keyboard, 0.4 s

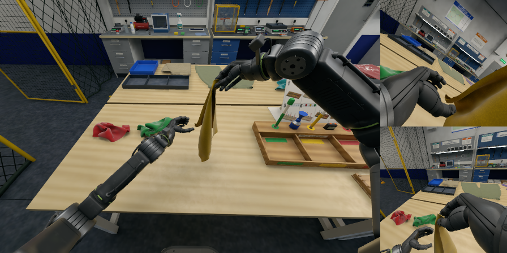R 85 213 397, -71 71 1, 2 -1 100, 0, tips 13 37 104, 18 46 105, 3 45 104, -11 40 102, -23 42 92. L -4 420 432, 91 21 35, 36 1 -93, 47, tips 12 -9 104, 18 -69 105, 3 -69 105, -11 -70 102, -23 -72 92. Base. Head 0 45. Camera 636, 0 71 71, 100 0 0

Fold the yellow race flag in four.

L> d24 f7 w12
